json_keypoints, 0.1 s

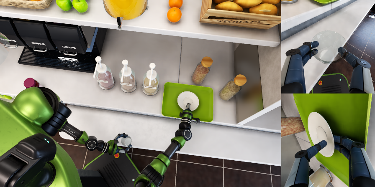R 732 6 108, 57 43 -70, -56 -42 -71, 12, tips 0 -12 143, 12 18 144, -12 17 144. L 283 72 83, 85 -13 -51, -15 -99 0, 51, tips 0 35 145, 12 -32 147, -12 -34 147. Camera 233 -151 1402, 22 31 -92, 80 -60 -1
{"right": {"points": [663.7, -45.0, 191.8, 741.4, 12.9, 119.2, 723.3, -0.6, 96.2], "thumb": [0.0, -11.8, 142.9], "index": [11.5, 17.7, 144.2], "middle": [-11.5, 17.4, 144.3]}, "left": {"points": [180.8, 87.2, 144.2, 277.4, 36.7, 82.6, 288.0, 107.1, 82.7], "thumb": [0.0, 34.8, 144.7], "index": [11.5, -32.4, 146.6], "middle": [-11.5, -34.5, 146.6]}}

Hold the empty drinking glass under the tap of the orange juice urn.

{"right": {"points": [660.1, -47.2, 197.9, 739.4, 12.3, 126.1, 711.1, -9.0, 93.4], "thumb": [0.0, -20.0, 144.8], "index": [11.5, 23.7, 146.3], "middle": [-11.5, 27.6, 147.0]}, "left": {"points": [217.4, 75.6, 155.5, 313.9, 31.4, 92.8, 322.8, 87.1, 92.6], "thumb": [0.0, 5.6, 135.8], "index": [11.5, -6.6, 139.6], "middle": [-11.5, -7.5, 139.6]}}
